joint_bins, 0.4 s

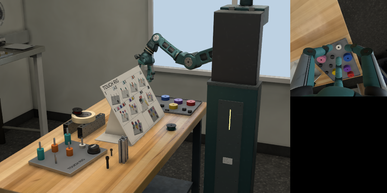R joints -74 59 58 31 -90 134, 196 594 122, 0 0 -100, 60 -80 0, 38, tips 0 -28 153, 24 14 152, -24 14 153. Torso joints 576. Base. Camera -1958 -395 780, 86 40 -31, 42 -91 -1

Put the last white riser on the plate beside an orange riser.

130 113 140 151 100 82 66 128 128 128 128 128 128 128 128 128 128 128 128 128
